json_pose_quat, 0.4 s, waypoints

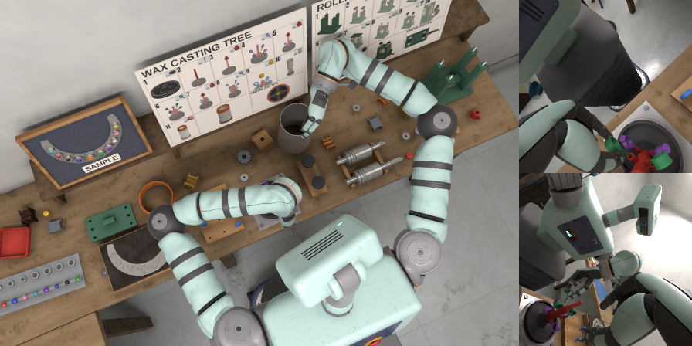R 500 -125 234, -14 48 -86, -74 52 42, 17, tips 13 19 104, 13 60 106, 5 37 62. L 358 5 113, 55 -5 -83, 83 13 54, 10, tips 13 -22 104, 13 -52 105, 5 -37 59. Base. Camera 139 158 1337, 26 -11 -96, -40 -92 0
{"right": {"position": [0.500, -0.125, 0.234], "rotation": [0.040, -0.414, 0.872, 0.257], "gripper": 0.017, "thumb": [0.013, 0.019, 0.104], "index": [0.013, 0.060, 0.106], "middle": [0.005, 0.037, 0.062]}, "left": {"position": [0.358, 0.005, 0.113], "rotation": [0.230, 0.638, 0.715, 0.172], "gripper": 0.010, "thumb": [0.013, -0.022, 0.104], "index": [0.013, -0.052, 0.105], "middle": [0.005, -0.037, 0.059]}, "base": [0.000, 0.000, 0.000]}

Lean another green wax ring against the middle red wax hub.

{"right": {"rotation": [0.041, -0.418, 0.870, 0.257], "gripper": 0.018, "middle": [0.005, 0.037, 0.063]}, "left": {"position": [0.365, 0.004, 0.103], "rotation": [0.238, 0.636, 0.707, 0.197], "gripper": 0.000, "thumb": [0.013, -0.026, 0.104], "index": [0.014, -0.048, 0.105]}, "base": [0.000, 0.001, 0.001]}
